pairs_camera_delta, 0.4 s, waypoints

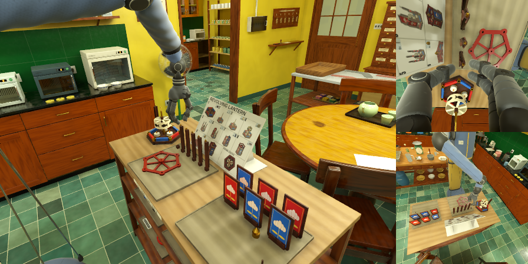R -89 -69 1189, 2 91 42, -81 26 -52, 28, tips 0 -26 177, 15 24 178, -15 24 178. Base. Camera 679, -5 -89 -45

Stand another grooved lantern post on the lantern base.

position x=+2 y=+20 z=+9 rotation rx=+0.0 ry=+0.2 rz=+0.0 grip=-1 thumb thumb_x=+0 thumb_y=+1 thumb_z=+0 index index_x=+0 index_y=-1 index_z=+0 middle middle_x=+0 middle_y=-1 middle_z=+0 | base forward=+0 left=+1 turn_left=+0.0
